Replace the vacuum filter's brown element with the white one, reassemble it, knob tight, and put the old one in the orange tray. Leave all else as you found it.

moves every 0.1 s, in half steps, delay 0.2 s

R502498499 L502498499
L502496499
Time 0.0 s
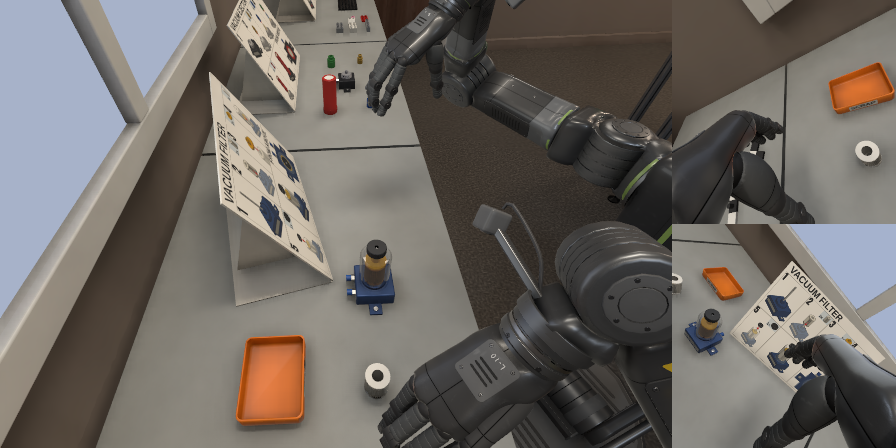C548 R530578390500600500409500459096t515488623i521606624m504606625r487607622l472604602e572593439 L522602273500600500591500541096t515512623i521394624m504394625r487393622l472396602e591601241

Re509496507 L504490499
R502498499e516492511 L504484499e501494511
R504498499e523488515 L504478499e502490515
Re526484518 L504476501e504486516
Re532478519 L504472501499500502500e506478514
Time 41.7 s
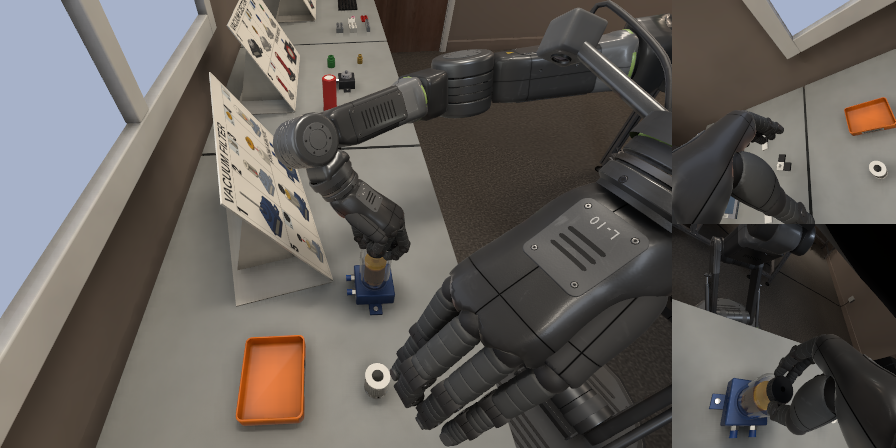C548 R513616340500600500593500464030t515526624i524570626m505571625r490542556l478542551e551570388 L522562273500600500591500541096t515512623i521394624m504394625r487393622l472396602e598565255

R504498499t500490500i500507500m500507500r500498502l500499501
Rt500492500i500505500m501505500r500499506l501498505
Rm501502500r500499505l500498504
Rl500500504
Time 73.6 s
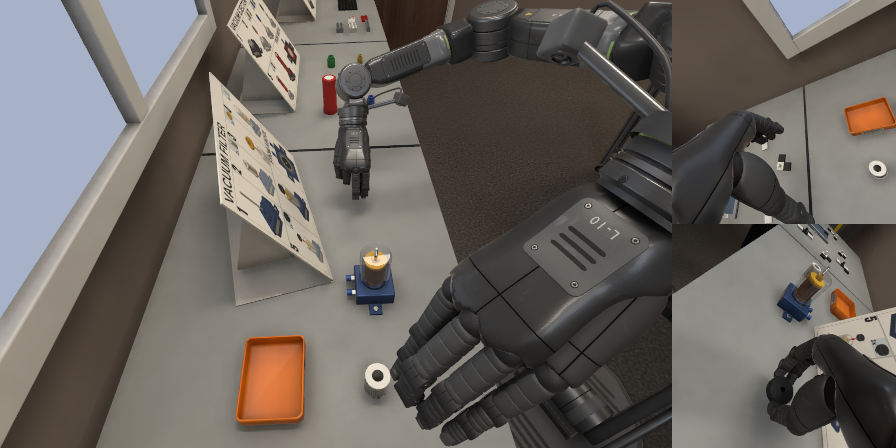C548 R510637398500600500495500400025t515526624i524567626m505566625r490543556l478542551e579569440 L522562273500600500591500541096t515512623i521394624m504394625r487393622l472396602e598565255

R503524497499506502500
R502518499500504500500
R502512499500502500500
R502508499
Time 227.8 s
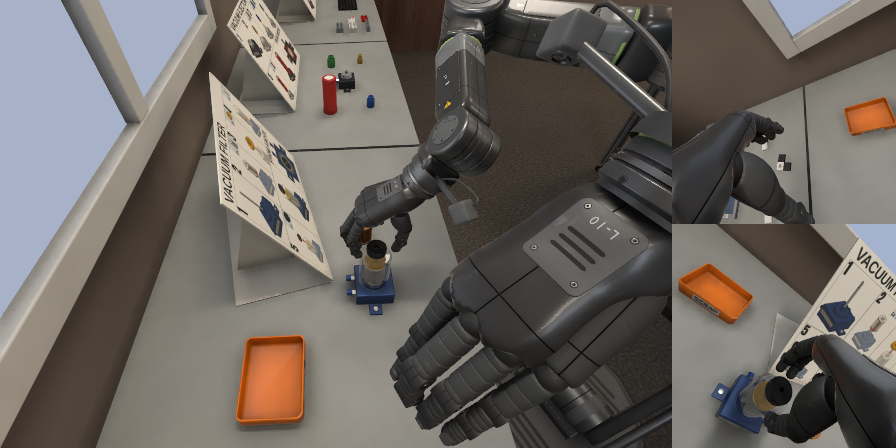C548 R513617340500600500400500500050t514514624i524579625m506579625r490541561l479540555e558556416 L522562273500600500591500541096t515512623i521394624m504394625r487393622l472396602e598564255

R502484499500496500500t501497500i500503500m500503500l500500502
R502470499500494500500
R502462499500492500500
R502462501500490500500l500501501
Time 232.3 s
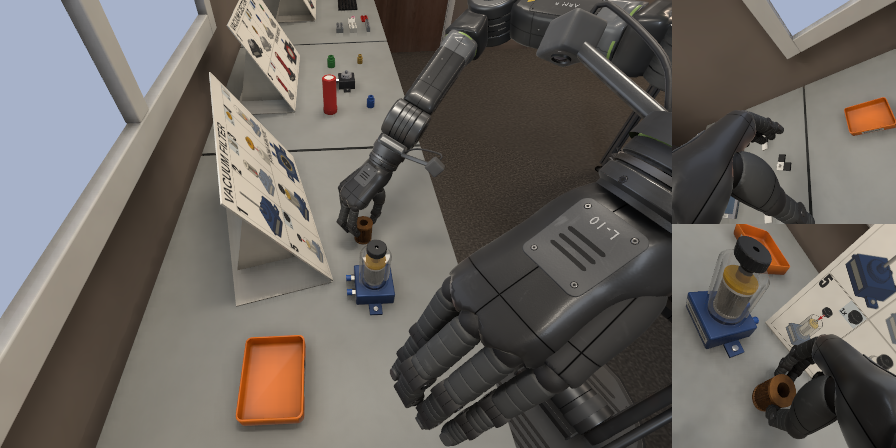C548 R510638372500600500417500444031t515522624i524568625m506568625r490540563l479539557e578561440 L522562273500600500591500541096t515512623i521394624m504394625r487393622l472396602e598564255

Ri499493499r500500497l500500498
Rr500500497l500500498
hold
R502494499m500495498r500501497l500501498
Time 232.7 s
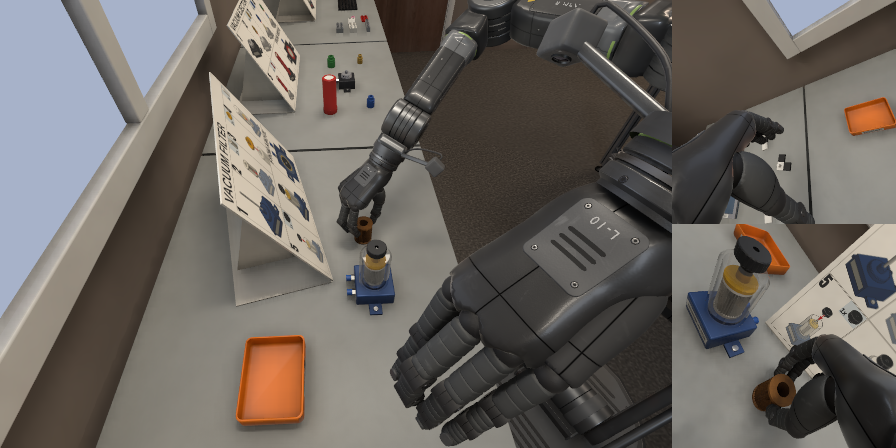C548 R510638372500600500417500444031t515522624i524568626m506568625r490540560l479540554e578561440 L522562273500600500591500541096t515512623i521394624m504394625r487393622l472396602e598564255

R503476497
R504454495
R502440492r499501499l500501498
R503434490
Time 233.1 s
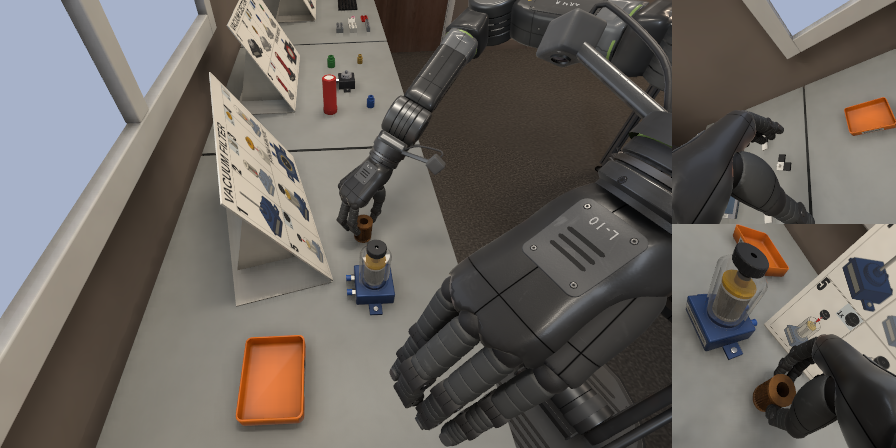C548 R510632371500600500417500444031t515522624i524568626m506568625r490541557l479541552e579560441 L522562273500600500591500541096t515512623i521394624m504394625r487393622l472396602e598564255

R502424484
R503416474r500502499
R504410462500502500500
R506412450500504500500e476478481
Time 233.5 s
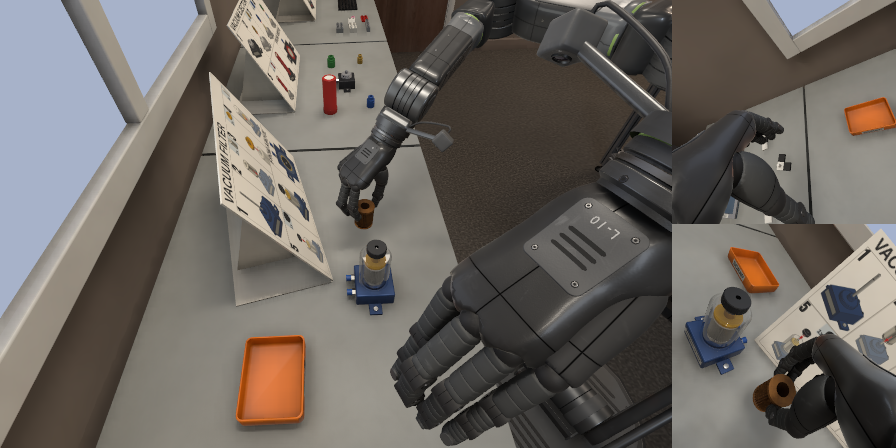C548 R510617367500600500417500445031t515522624i524568626m506568625r490543556l478542551e579557442 L522562273500600500591500541096t515512623i521394624m504394625r487393622l472396602e598564255

R503426443500504500500e468476473
R503446438500504500500
R499472435
R493486429500504500500
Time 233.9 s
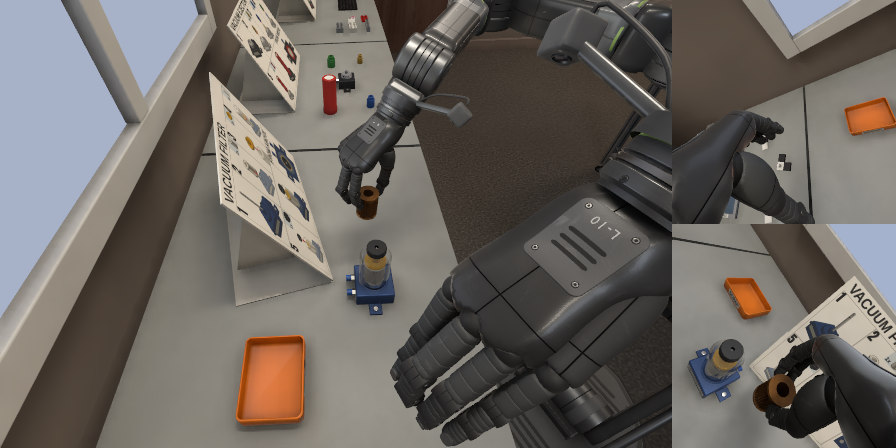C548 R510603355500600500415500447031t515522624i524568626m506568625r490543556l478542550e573553436 L522562273500600500591500541096t515512623i521394624m504394625r487393622l472396602e598564255

R488494424
R484496417500504500500
R479498411
R473498410499504502500e452490418
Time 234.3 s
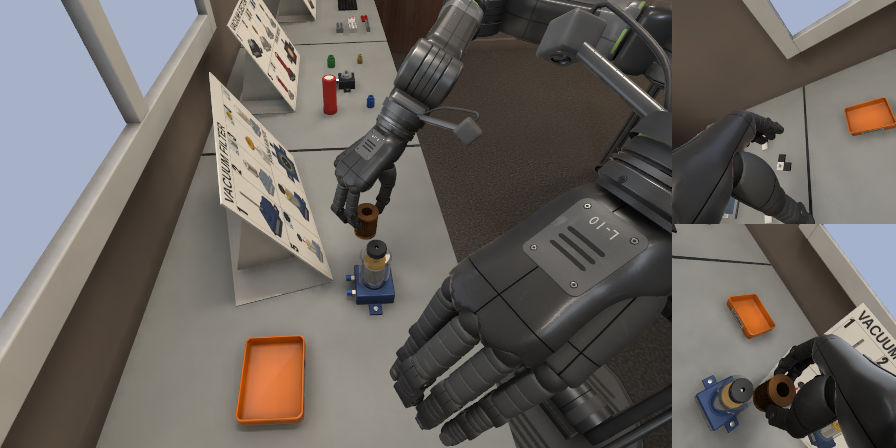C548 R507603339501600500414501449031t515522624i524568626m506568625r490543556l478542550e564552424 L522562273500600500591500541096t515512623i521394624m504394625r487393622l472396602e598564255

R467498416499504502500
R461498425499504502500t502514497i498492498
R454504433500504500500t503515496i498491497m500494498
R449512438500504500500t503517496i499490497m500493498
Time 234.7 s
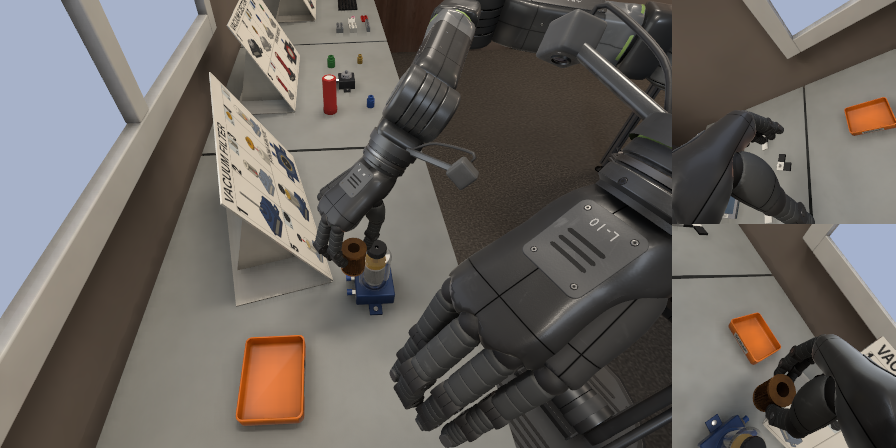C548 R500603323500600500413500451031t515522624i524568626m506568625r490543556l478542550e555550407 L522562273500600500591500541096t515512623i521394624m504394625r487393622l472396602e598564255

R442522440499506502500t502517496
R438534439499506502500t501517496m500494498e482520408
R435542441499506502500e488524401
R432548444499506502500e496532395
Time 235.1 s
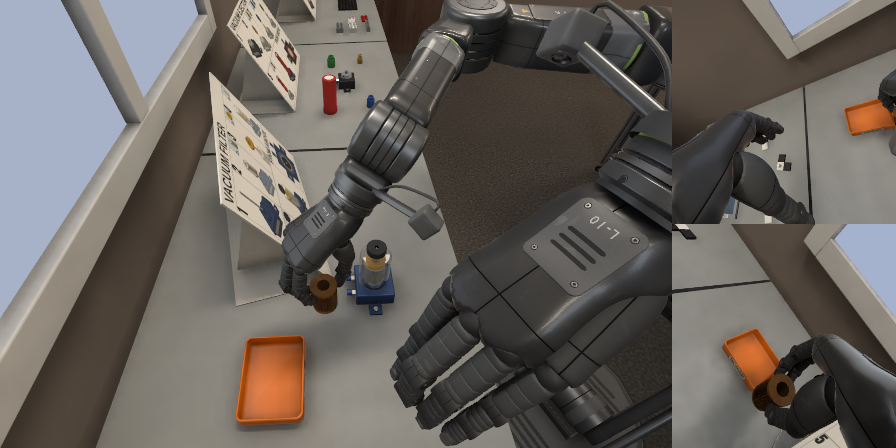C548 R486609309501600500411501455030t517522624i524568625m506567625r490543556l478542550e550553389 L522562273500600500591500541096t515512623i521394624m504394625r487393622l472396602e598564255

R437550449499506504500
R446554456
R459548468501504502500
R471544477
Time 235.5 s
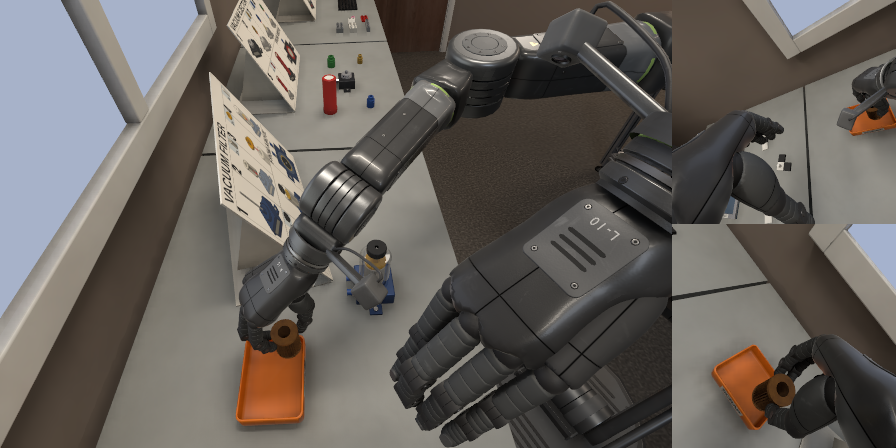C548 R473620298501600500409501458030t517522624i524568625m506567625r490543556l478542550e550561367 L522562273500600500591500541096t515512623i521394624m504394625r487393622l472396602e598564255

R482538489
R489538495
R494532498e540522416
R504522501e534516439
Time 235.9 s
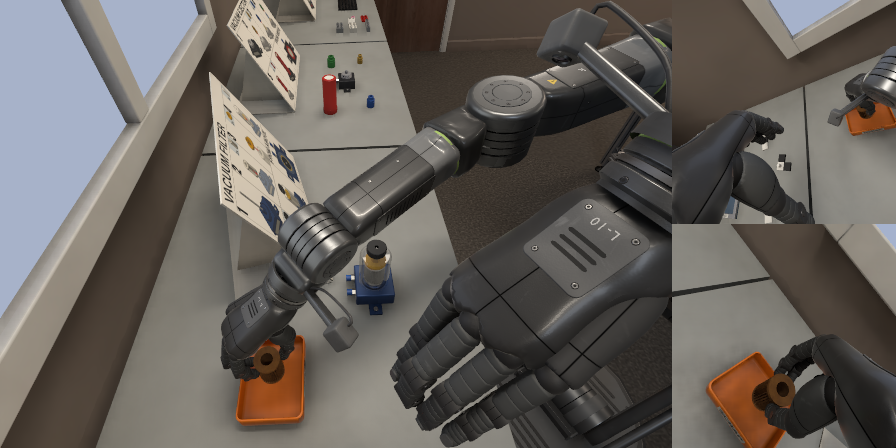C548 R469629296501600500409501459030t517522624i524568625m506567625r490543556l478542550e556568348 L522562273500600500591500541096t515512623i521394624m504394625r487393622l472396602e598564255

R507510504e518508472
Re508500492
hold
hold
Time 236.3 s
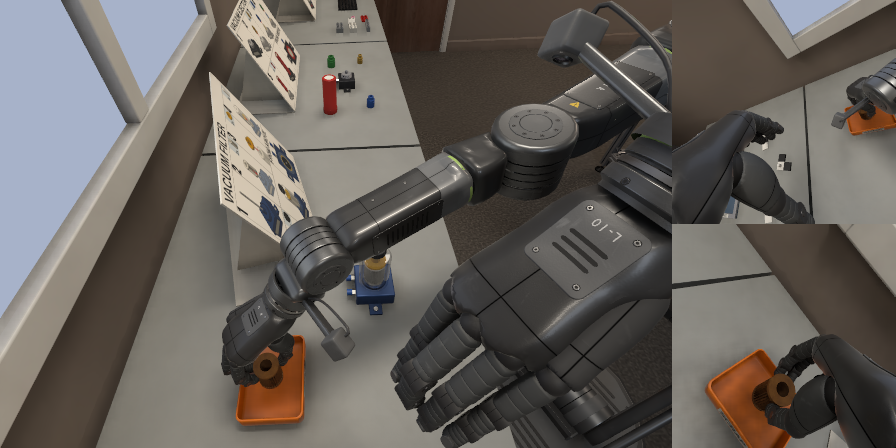C548 R469631296500600500409500459030t517522624i524568625m506567625r490543556l478542550e560569340 L522562273500600500591500541096t515512623i521394624m504394625r487393622l472396602e598564255

Rt500517496
hold
Rt500514497i498491498m500495499
Rt500511498i498493498m500496499
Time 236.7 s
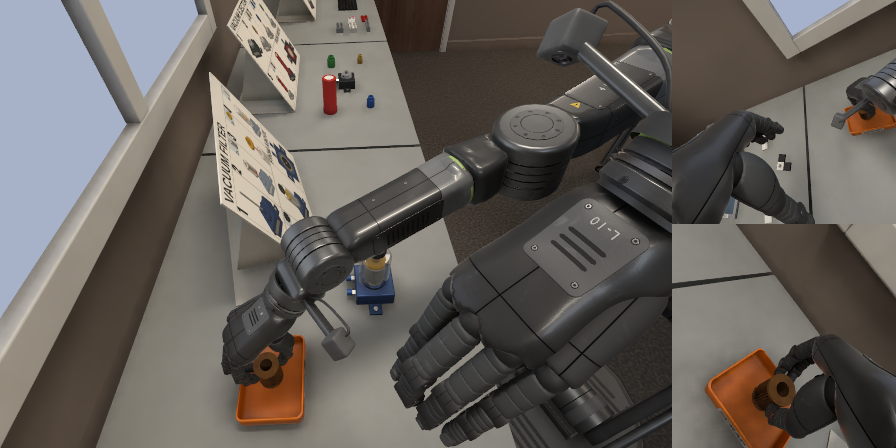C548 R469631296500600500409500459030t516522624i524568625m506567625r490543556l478542550e560570339 L522562273500600500591500541096t515512623i521394624m504394625r487393622l472396602e598564255

hold
Rt501511498
hold
hold
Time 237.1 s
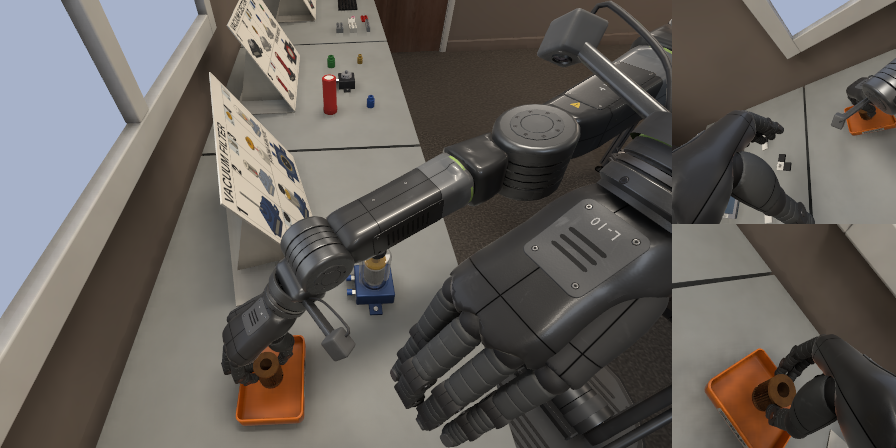C548 R469631296500600500409500459031t515522624i523568625m506568625r490543556l478542550e560570340 L522562273500600500591500541096t515512623i521394624m504394625r487393622l472396602e598564255

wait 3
Re498496506
hold
Re488504528
R509504505e473522574
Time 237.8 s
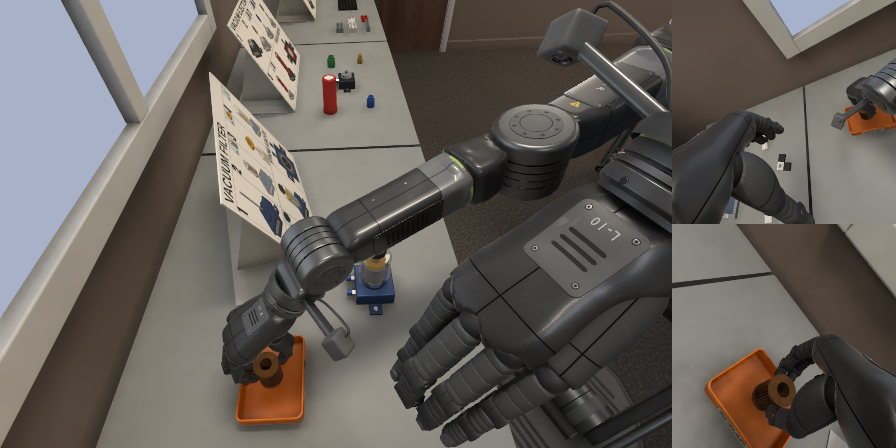C548 R469631296500600500409500459031t515522624i523568625m506568625r490543556l478542550e560569340 L522562273500600500591500541096t515512623i521394624m504394625r487393622l472396602e598564255

R518514511e471530591
R518516511t501513497
R515514506t501514497i499492498m500495498
R513512499t501515497i499491498m500494498
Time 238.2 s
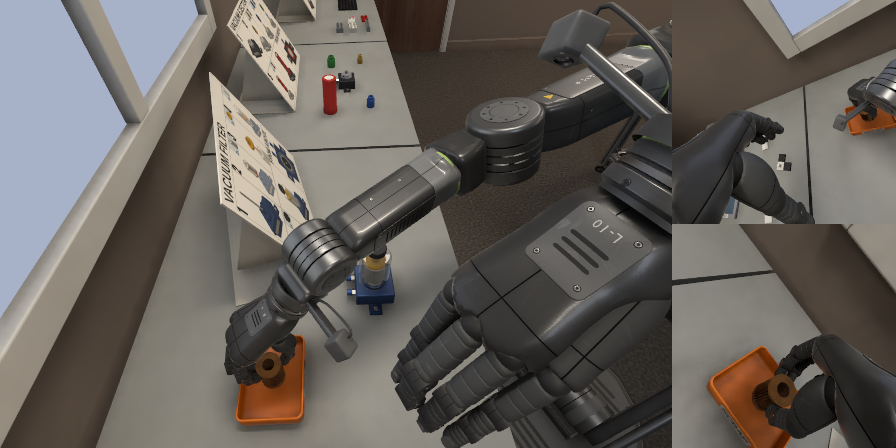C548 R470634298500600501409500459031t515522624i523568625m506568625r490543556l478542550e555573354 L522562273500600500591500541096t515512623i521394624m504394625r487393622l472396602e598564255

R509510498
R507506498t501511498i500493499m500496499
R506504502
R506504502
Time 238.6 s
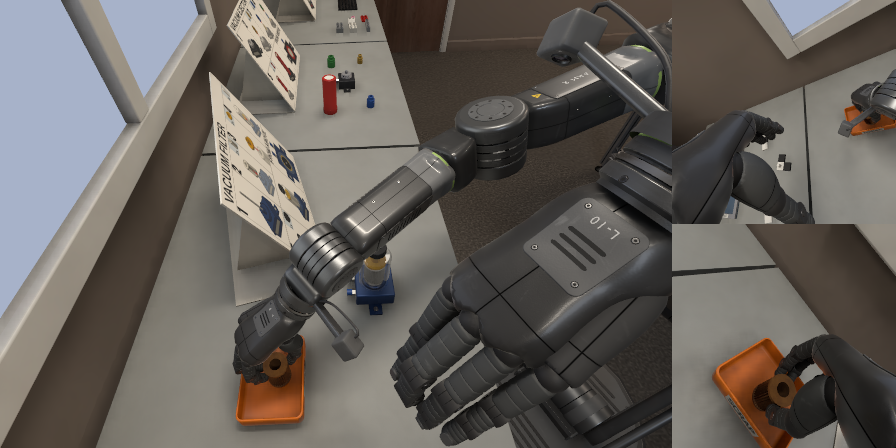C548 R471637298500600500409501459031t515522624i523568625m506568625r490543556l478542550e555575355 L522562273500600500591500541096t515512623i521394624m504394625r487393622l472396602e598564255

Ri499493498
hold
R504500499t501512498
hold
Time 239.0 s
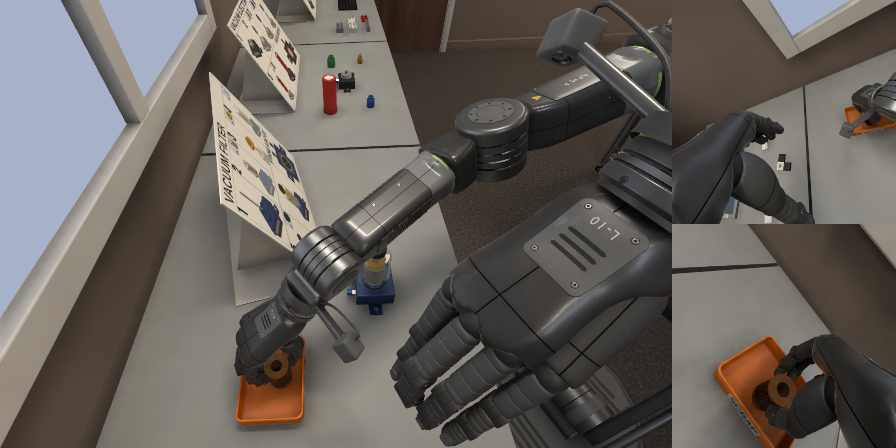C548 R471637298500600500409500459031t515522624i524568625m506568625r490543556l478542550e555576355 L522562273500600500591500541096t515512623i521394624m504394625r487393622l472396602e598564255

Rt502514497i499492498m500495498
Rt501508499i499496499m500497499
Rt500501500i500499500m500499500
Rt500499500i500501500m500501500
Rt500499500i500502500m500502500
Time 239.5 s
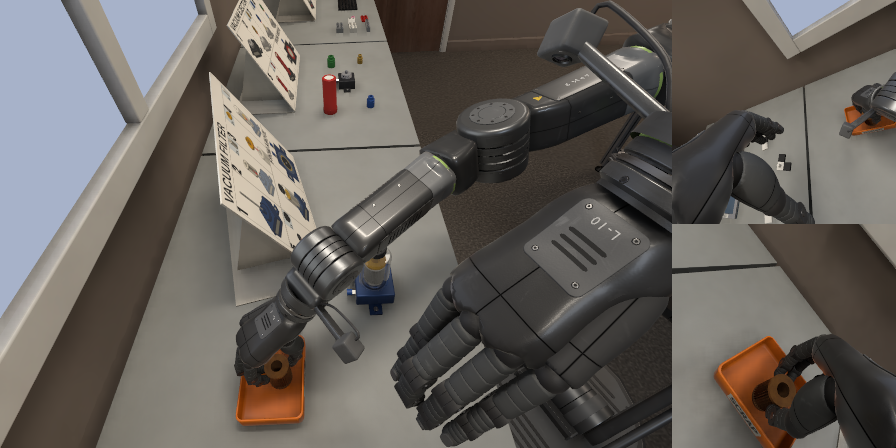C548 R471637298500600500409500459032t515521624i524569625m506568625r490543556l478542550e555575355 L522562273500600500591500541096t515512623i521394624m504394625r487393622l472396602e598564255

Rt500498500i500502500m500503500
Rt500498500i500503500m500503500
Rt500493500i500509500m500510500r500499502l500499501
Ri500509500m500510500r500498506l501498505
Rt500496500m500507500r500499504l500498504
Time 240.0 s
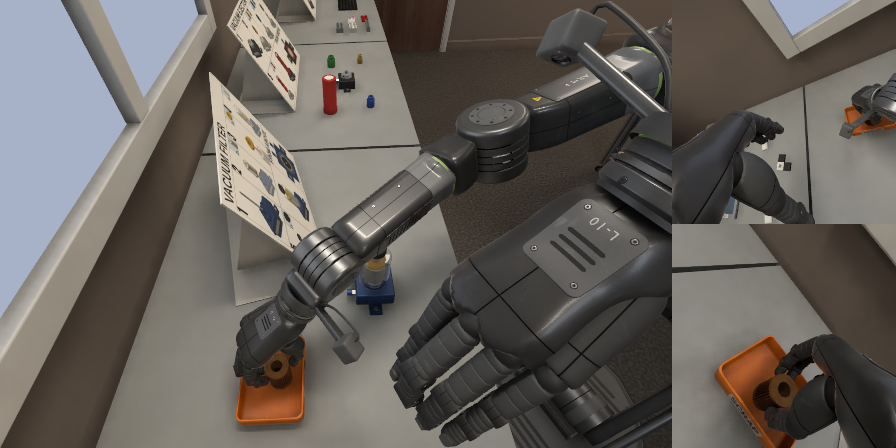C548 R471638298500600500409501459038t515518624i524572625m506572625r490543556l478542550e555576355 L522562273500600500591500541096t515512623i521394624m504394625r487393622l472396602e598564255

Rr500497504l500500504
Rr500498504l500499504
Rl501499504
R504490501t500499500i500501500m500501500
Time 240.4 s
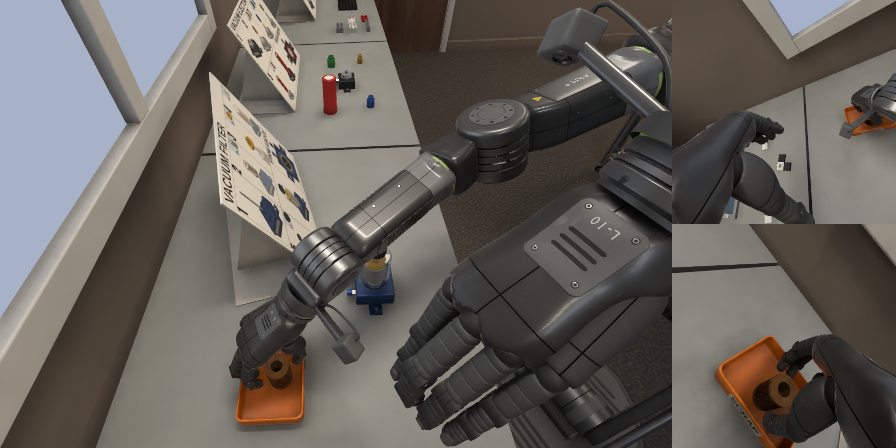C548 R471638298500600500409501459052t515513624i524580625m507580625r490540562l478540556e555576355 L522562273500600500591500541096t515512623i521394624m504394625r487393622l472396602e598564255

R504480501r500500502l501500502
R504468499i500501500l500500501
R504462499r500501501
R506458500r500501501
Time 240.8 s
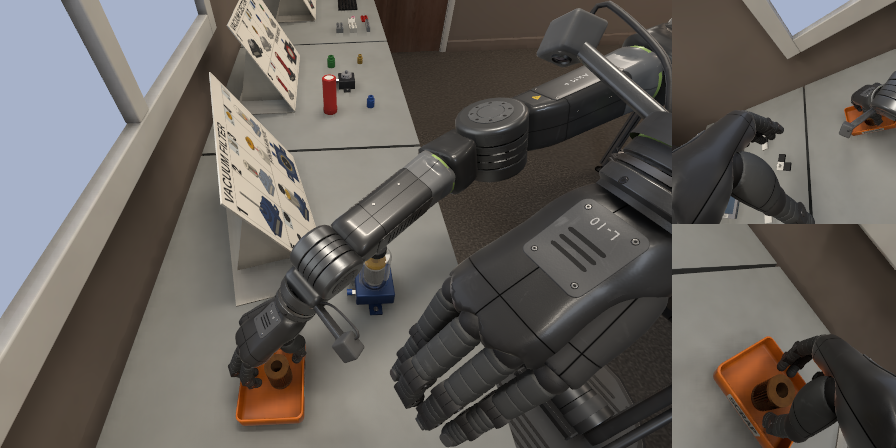C548 R471636298500600500409501459053t515513624i524580625m507581625r490539565l479539559e554574356 L522562273500600500591500541096t515512623i521394624m504394625r487393622l472396602e598564255

R507458504
R511452505t500495500i500505500m500505500
R518444509t500490500i500511500m500510500
R531434517t500485500i500515500m500515500
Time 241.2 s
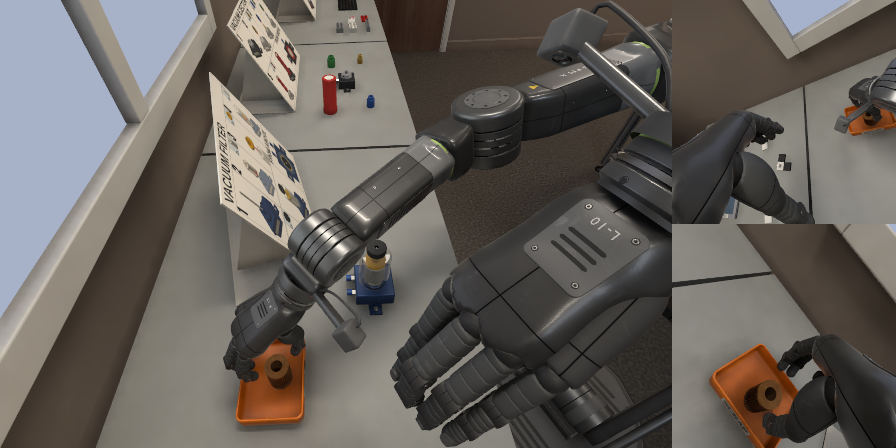C548 R472627298500600500409500459054t515512624i524581625m507581625r490540566l478539560e553571361 L522562273500600500591500541096t515512623i521394624m504394625r487393622l472396602e598564255

R544426527t500483500i500516500m500517500
R556420536t500485499i499511500m500515500e491470585
R563422542t500491498i500508498e495466584
R564428545i500504499
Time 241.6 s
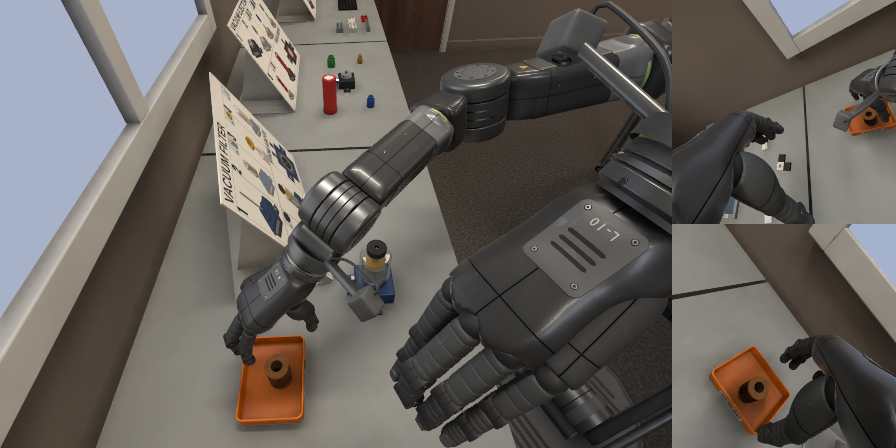C548 R478614302500600500409500459091t515494625i524600626m507600626r490540566l478539560e550566377 L522562273500600500591500541096t515512623i521394624m504394625r487393622l472396602e598564255

R564440547
R558450547
R555464548
R553472548
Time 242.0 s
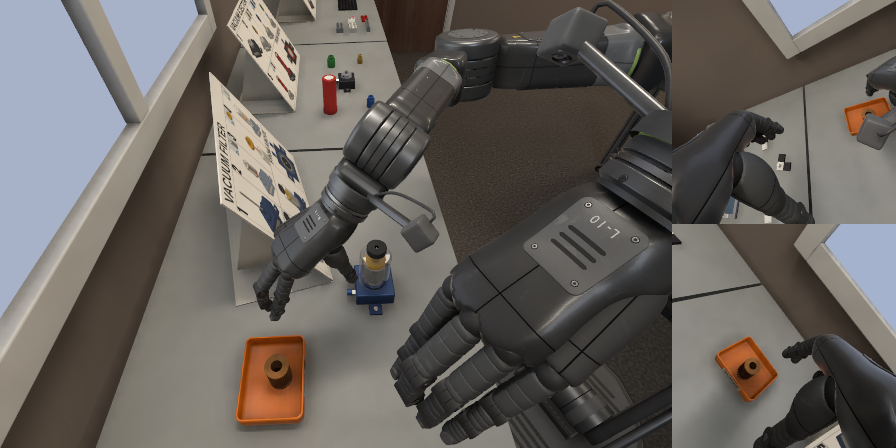C548 R491600312499600500409499459096t515488623i524605625m507606626r490540566l478539560e551561394 L522562273500600500591500541096t515512623i521394624m504394625r487393622l472396602e598564255

R554474552
R553474556e523488568
R550478558
R549480561
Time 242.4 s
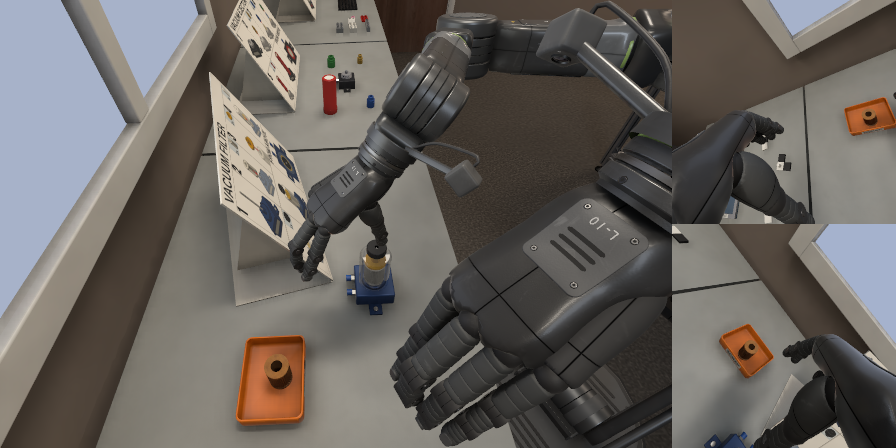C548 R503594325500600500409500459096t515488623i524606624m507606626r490540566l478539560e555560407 L522562273500600500591500541096t515512623i521394624m504394625r487393622l472396602e598564255

R550484566
R549486572
R548488574
R550488576
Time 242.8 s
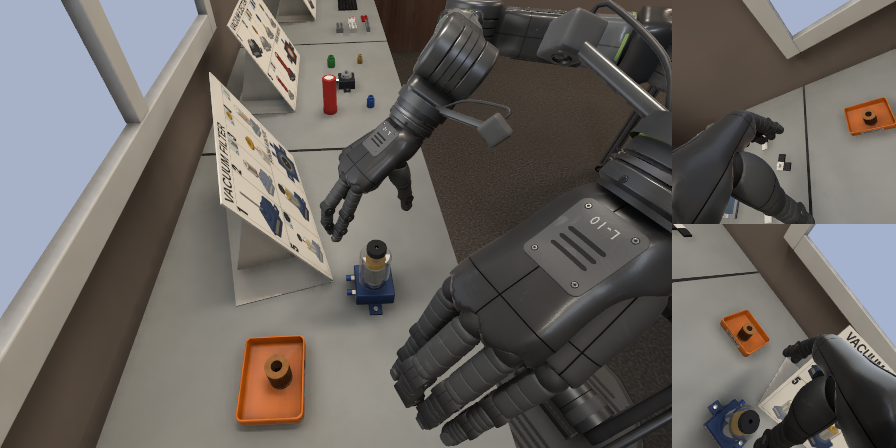C548 R512591337500600500409500459096t515488623i524606624m507606626r490540566l478539560e562558422 L522562273500600500591500541096t515512623i521394624m504394625r487393622l472396602e598564255

R551488578
R548490580
R548492582
R540494565
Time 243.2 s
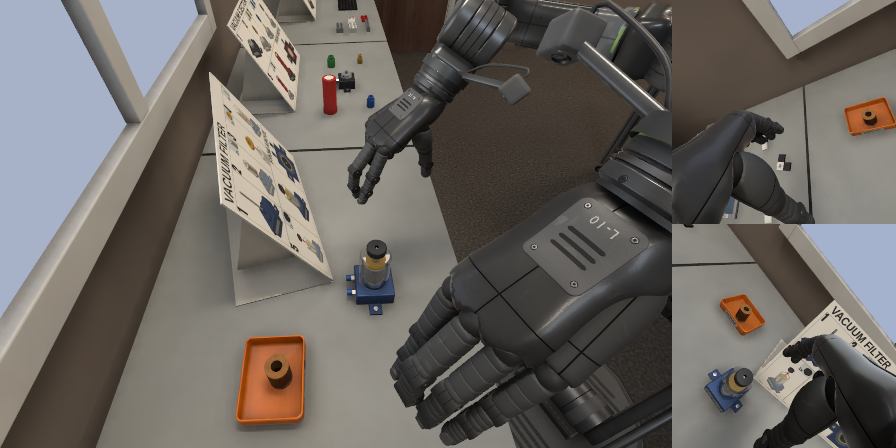C548 R522589353500600500409500459096t515488623i524606624m507606626r490540566l478539560e574557437 L522562273500600500591500541096t515512623i521394624m504394625r487393622l472396602e598564255

R523496536
hold
hold
hold
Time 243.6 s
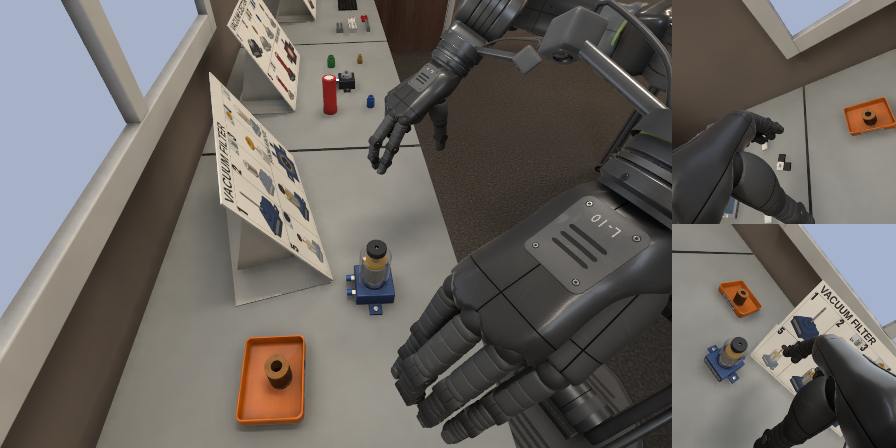C548 R528588365500600500409500459096t515488623i524606624m507606626r490540566l478539560e583557445 L523562273500600500591500541096t515512623i521394624m504394625r487393622l472396602e598564255

hold
hold
R502498499
R501498498
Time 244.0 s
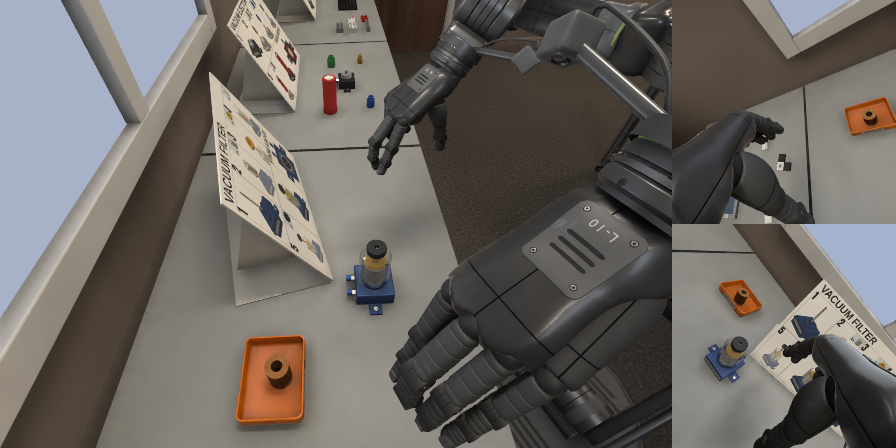C548 R528588365500600500409500459096t515488623i524606624m507606626r490540566l478539560e583557444 L522562273500600500591500541096t515512623i521394624m504394625r487393622l472396602e598564255

hold
hold
hold
hold
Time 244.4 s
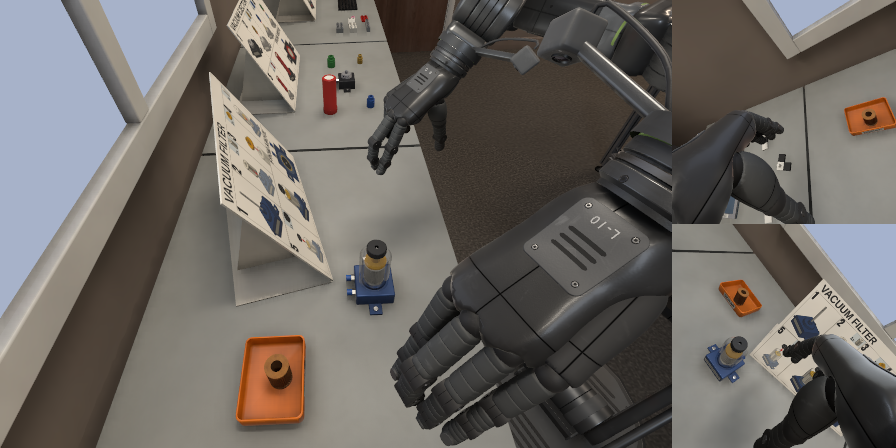C548 R527588365500600500409501459096t515488623i524606624m507606626r490540566l478539560e583557444 L522562273500600500591500541096t515512623i521394624m504394625r487393622l472396602e598564255

hold
hold
hold
hold
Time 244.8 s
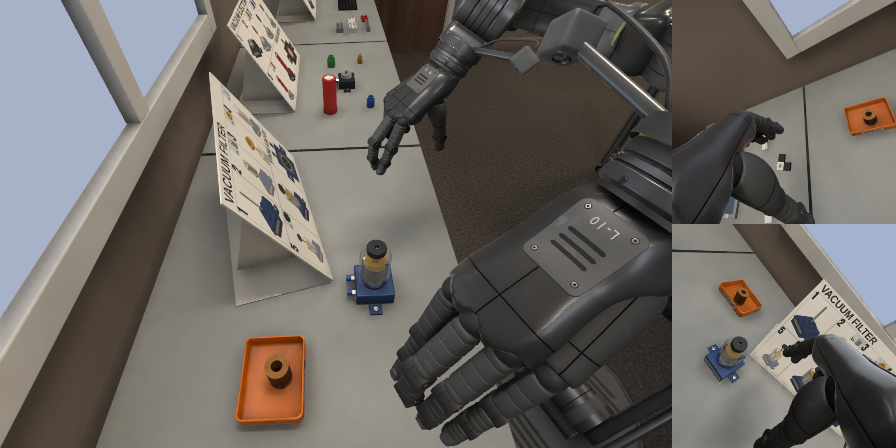C548 R527588365500600500409500459096t515488623i524606624m507606626r490540566l478539560e583557444 L522562273500600500591500541096t515512623i521394624m504394625r487393622l472396602e598564255

hold
hold
hold
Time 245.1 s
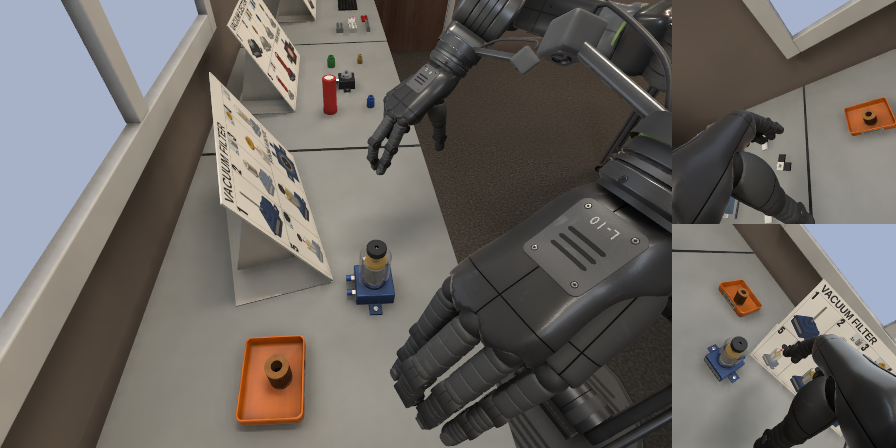C548 R527588365500600500409500459096t515488623i524606624m507606626r490540566l478539560e583557444 L522562273500600500591500541096t515512623i521394624m504394625r487393622l472396602e598564255

hold
hold
hold
hold
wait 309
done
